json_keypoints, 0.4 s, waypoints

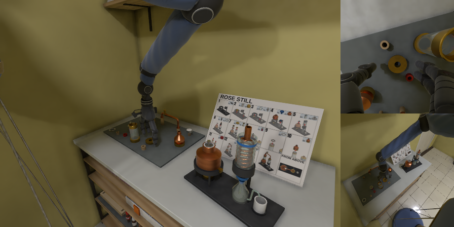R 658 -85 60, 1 2 -100, 35 94 3, 98, tips 0 -66 177, 15 55 178, -15 55 178. Base. Camera 102 -747 535, 68 62 -38, 65 -75 -5
{"arm": {"points": [657.1, -88.5, 179.7, 637.2, -140.5, 58.3, 678.5, -30.4, 61.3], "thumb": [0.0, -65.5, 176.9], "index": [15.2, 54.6, 178.1], "middle": [-15.2, 54.6, 178.1]}, "base": [0.0, 0.0, 0.000]}

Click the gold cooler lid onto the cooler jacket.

{"arm": {"points": [656.3, -87.8, 160.3, 640.9, -130.4, 39.1, 674.8, -39.6, 41.6], "thumb": [0.0, -51.0, 176.9], "index": [15.2, 47.2, 178.0], "middle": [-15.2, 47.2, 178.0]}}
